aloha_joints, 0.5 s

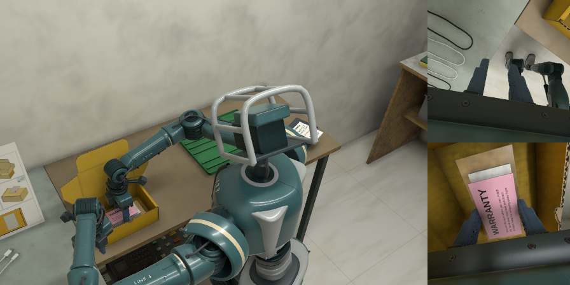R joints 88 -2 -103 66 -87 78 3, 483 68 45, 0 -1 -100, -91 42 0, 57. L joints 97 67 -96 118 -88 89 -136, 393 287 133, 0 0 -100, -12 -99 0, 32. Torso joints 379. Base. Camera -241 811 1274, 34 -67 -66, -87 -49 5
[1.685, 1.171, -1.682, 2.061, -1.536, 1.547, -2.379, 0.29, 1.528, -0.042, -1.792, 1.157, -1.519, 1.360, 0.057, 0.52, 0.379, 0.000, 0.000, 0.000]

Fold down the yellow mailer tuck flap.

[1.685, 1.171, -1.682, 2.062, -1.536, 1.547, -2.379, 0.29, 1.535, -0.035, -1.791, 1.172, -1.523, 1.357, 0.067, 0.62, 0.379, 0.000, 0.000, 0.000]
